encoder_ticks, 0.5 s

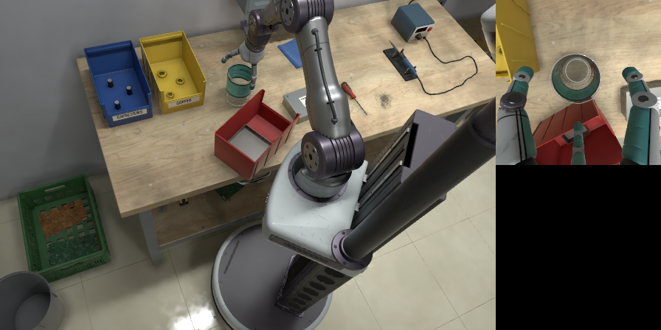R joints 48 49 95 21 121, 369 -341 168, 17 -19 -97, -97 -21 -13, 119, tips 0 -69 123, 59 34 123, -59 34 123. Torso joints 730. Camera 144 508 1052, 8 -51 -86, -92 -37 13
2591,2602,3132,2292,3421,119,0,-69,123,59,34,123,-59,34,123,730

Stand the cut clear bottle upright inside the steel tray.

2584,2688,3086,2252,3423,119,0,-69,123,59,34,123,-59,34,123,730
